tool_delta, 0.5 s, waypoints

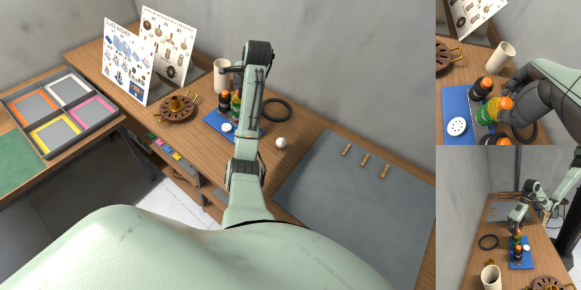R 88 557 649, 1 100 0, -2 0 100, 29, tips 20 31 149, 31 79 150, 8 79 150, -13 48 79. Base. Camera 767, 0 82 57, 100 0 0

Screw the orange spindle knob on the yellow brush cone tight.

R502500499501501596477t504527492i498487496m499487495r500500494 B500500500
